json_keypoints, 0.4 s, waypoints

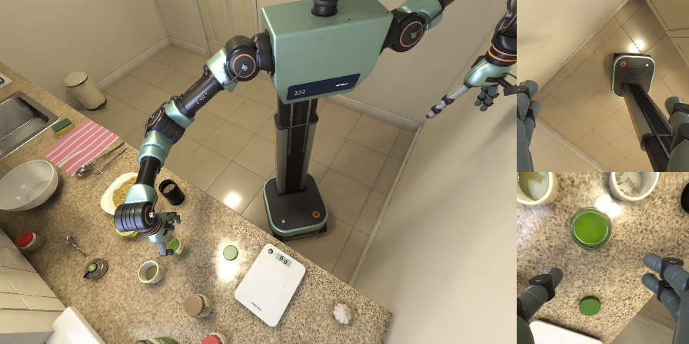R 413 -574 1067, -11 0 -99, -98 16 11, 83, tips 0 -51 146, 12 49 147, -12 49 147. L 314 326 1319, 0 0 -100, 0 -100 0, 126, tips 0 75 145, 12 -74 147, -12 -74 147. Camera 712 -279 1815, -54 4 -84, 18 98 -8
{"right": {"points": [425.8, -574.2, 1185.9, 463.5, -582.0, 1061.0, 362.1, -565.5, 1072.1], "thumb": [0.0, -50.9, 145.6], "index": [11.5, 49.4, 146.9], "middle": [-11.5, 49.4, 146.9]}, "left": {"points": [314.5, 325.4, 1438.5, 314.3, 252.6, 1318.4, 314.3, 398.7, 1318.6], "thumb": [0.0, 75.2, 145.4], "index": [11.5, -74.1, 146.5], "middle": [-11.5, -74.1, 146.5]}}

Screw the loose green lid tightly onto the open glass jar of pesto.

{"right": {"points": [453.5, -461.3, 1121.2, 496.2, -445.1, 998.8, 398.0, -478.2, 1004.0], "thumb": [0.0, -50.8, 145.6], "index": [11.5, 49.8, 146.9], "middle": [-11.5, 49.8, 146.9]}, "left": {"points": [314.4, 325.6, 1438.6, 314.3, 252.7, 1318.5, 314.3, 398.8, 1318.6]}}
